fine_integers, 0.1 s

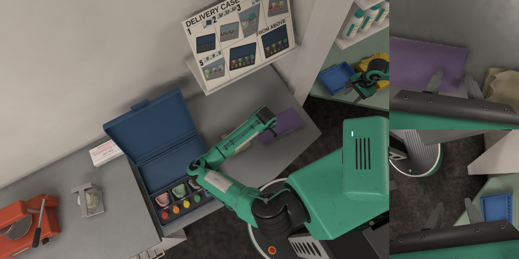R 376 -406 110, 0 14 -99, 100 0 0, 46. L 447 25 18, 2 0 -100, 0 100 0, 48. Base. Camera 56 383 1365, 39 -5 -92, -43 -89 -14
37632,-40598,11020,-21504,-21507,-1521,4642,44678,2546,1792,32,31242,52,4764,0,0,0

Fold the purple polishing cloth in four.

37644,-40594,11013,-21502,-21507,-1522,4642,44672,2565,1549,33,31243,52,4763,-1,-19,-4
